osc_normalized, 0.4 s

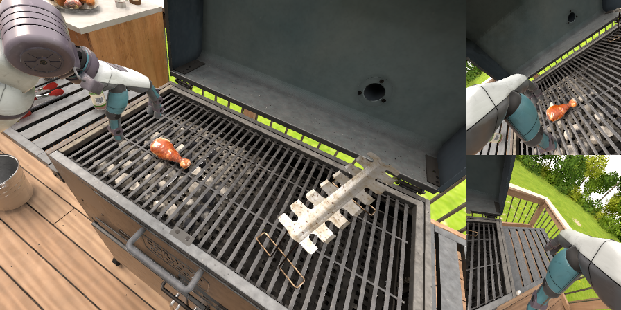R 754 79 403, 0 0 -100, 100 0 0, 119, tips 21 -13 152, 30 130 154, 6 130 155. L 292 693 263, 1 1 -100, -71 -70 -1, 94, tips 21 -1 153, 30 -115 155, 6 -115 154. Camera 366 212 652, 25 64 -73, 96 -24 12

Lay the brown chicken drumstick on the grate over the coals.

[-0.001, 0.001, 0.000, 0.000, 0.000, 0.001, -1.00, 0.000, 0.000, 0.000, 0.000, 0.000, 0.000, 0.000, 0.000, 0.000, -0.013, -0.007, 0.003, 0.000, 0.000, 0.001, -0.57, 0.000, 0.000, 0.000, 0.000, 0.000, 0.000, 0.000, 0.000, 0.000]
